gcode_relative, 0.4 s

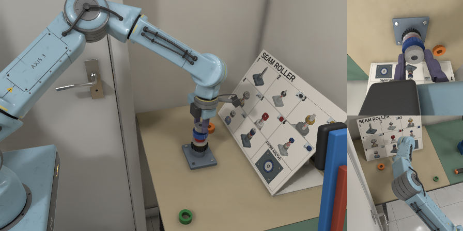R 632 106 137, -1 0 -100, -18 98 0, 36. Base. Camera 384 -504 668, 20 78 -60, 97 -24 0

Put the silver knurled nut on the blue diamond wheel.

G91 G1 X-4.6 Y-3.0 Z-0.1 A-0.2 B0.1 C-11.8 S0.4
M100 (base) 0.0 -0.1 0.0
